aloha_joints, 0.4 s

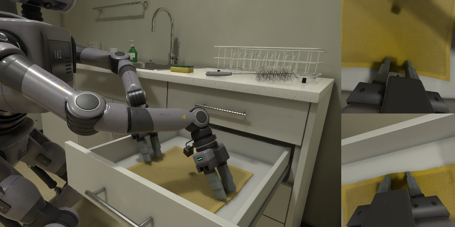R joints 60 21 -53 44 23 -72 70, 659 -362 642, 37 -40 -84, -74 -67 -1, 43. L joints 84 -13 -113 64 78 -47 38, 470 -153 647, 28 -31 -91, -74 -67 0, 43. Torso joints 201. Camera 432 -877 998, 13 96 -26, 99 -12 5
[1.460, -0.221, -1.967, 1.118, 1.357, -0.829, 0.666, 0.45, 1.047, 0.361, -0.931, 0.774, 0.395, -1.258, 1.225, 0.45, 0.201]

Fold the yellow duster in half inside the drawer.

[1.443, -0.227, -1.974, 1.103, 1.350, -0.820, 0.661, 0.45, 1.046, 0.357, -0.931, 0.760, 0.397, -1.247, 1.222, 0.45, 0.201]
